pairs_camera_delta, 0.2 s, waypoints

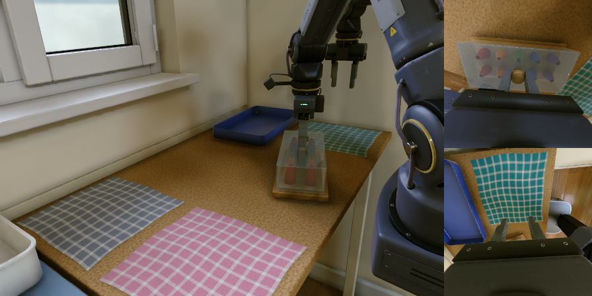R 382 -204 1014, 4 93 38, 82 18 -54, 45. L 206 -21 819, 4 93 37, 26 -37 89, 27. Base. Camera 397, -4 -93 -37

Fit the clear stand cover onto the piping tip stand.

L: position x=+0 y=+0 z=+0 rotation rx=-0.1 ry=+0.0 rz=+0.0 grip=+19
